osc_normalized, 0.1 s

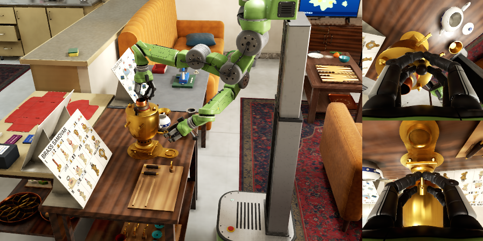R 493 141 113, 79 -12 -61, 15 99 0, 0, tips 19 -8 145, 18 6 144, -18 15 146, -18 -17 147. L 628 41 279, -3 1 -100, -76 -65 1, 0, tips 18 7 143, 18 -5 143, -18 -19 146, -18 16 146. Base. Camera 162 1730 1111, 14 -86 -49, -99 -15 -2

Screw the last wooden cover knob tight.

[0.000, 0.000, 0.000, 0.000, 0.000, 0.000, 1.00, 0.000, 0.000, 0.000, 0.000, 0.000, 0.000, 0.000, 0.000, 0.000, 0.000, 0.000, 0.000, -0.011, -0.011, 0.010, -0.018, -0.006, -0.203, 1.00, 0.000, 0.000, 0.000, 0.000, 0.000, 0.000, 0.000, 0.000, 0.000, 0.000, 0.000, 0.000, 0.000, 0.000, 0.000]
